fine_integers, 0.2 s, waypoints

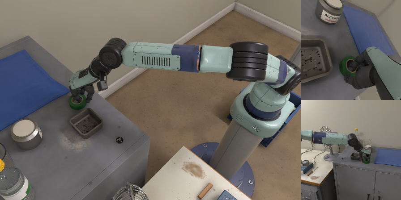R 603 -462 921, 0 0 -100, 69 -72 0, 1, tips 15 35 125, 16 59 126, 6 44 74, -10 40 65, -21 39 59. Camera 910 74 1648, -50 -39 -77, -68 73 7
60330,-46248,92149,-29131,-11692,-41,113,1513,3510,12474,1579,5862,12578,623,4384,7359,-976,4014,6546,-2122,3927,5908

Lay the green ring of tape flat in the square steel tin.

60333,-46216,92180,-29118,-11719,-2,70,1594,4825,12042,1778,4723,12147,623,4372,7197,-977,4013,6388,-2021,3927,5608
